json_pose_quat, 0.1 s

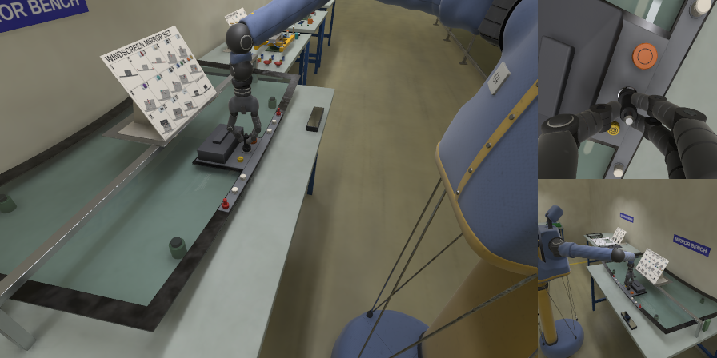R 747 -409 103, -1 1 -100, -97 -26 1, 9, tips 0 -18 176, 15 14 178, -15 12 177. Base. Camera 444 540 701, 17 -76 -63, -98 -22 0
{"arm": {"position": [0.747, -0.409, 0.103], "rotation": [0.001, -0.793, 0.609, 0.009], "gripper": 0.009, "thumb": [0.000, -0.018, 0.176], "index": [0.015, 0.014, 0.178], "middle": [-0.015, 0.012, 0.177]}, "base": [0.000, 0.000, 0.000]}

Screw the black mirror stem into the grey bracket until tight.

{"arm": {"position": [0.749, -0.412, 0.104], "rotation": [-0.001, -0.649, 0.761, 0.006], "gripper": 0.000, "thumb": [0.000, -0.008, 0.172], "index": [0.015, 0.004, 0.174], "middle": [-0.015, 0.004, 0.175]}}
